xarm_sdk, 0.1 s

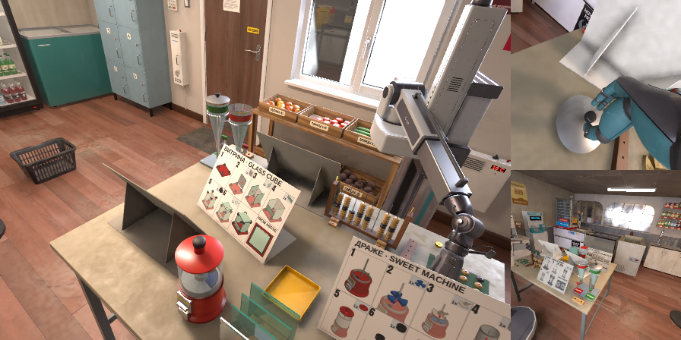R -93 772 39, 0 1 -100, 39 92 1, 36, tips 15 21 122, 21 72 123, 4 72 123, -13 72 119, -28 77 107. Base. Camera 386 1502 845, 19 -81 -55, -96 -28 7
arm.set_servo_cartesian([-92.6, 772.2, 39.0, 179.7, -0.1, 157.3])
arm.set_gripper_position(332)
arm.move_thumb(15.1, 20.7, 121.9)
arm.move_index(20.7, 72.3, 123.1)
arm.move_middle(4.1, 71.8, 122.9)
arm.move_ring(-12.8, 72.2, 119.4)
arm.move_little(-27.5, 76.8, 107.3)
base.move(0.0, 0.0, 0.0)

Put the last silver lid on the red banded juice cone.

arm.set_servo_cartesian([-92.5, 772.6, 29.0, 179.6, -0.1, 157.3])
arm.set_gripper_position(209)
arm.move_thumb(15.1, 25.1, 121.9)
arm.move_index(20.7, 61.4, 122.6)
arm.move_middle(4.1, 60.7, 122.9)
arm.move_ring(-12.8, 61.2, 119.5)
arm.move_little(-27.6, 66.7, 107.8)
base.move(-0.2, 0.1, 0.0)
